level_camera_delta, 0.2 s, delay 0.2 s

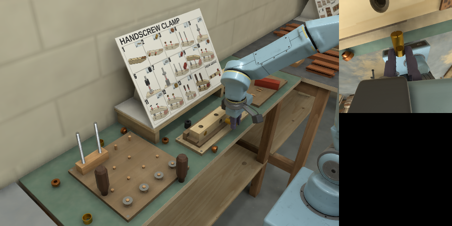R 220 617 822, 9 99 9, 65 -13 75, 17. Base. Camera 665, 0 57 82, 100 0 0

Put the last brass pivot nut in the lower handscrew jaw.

R492507497501500500483 B500500500
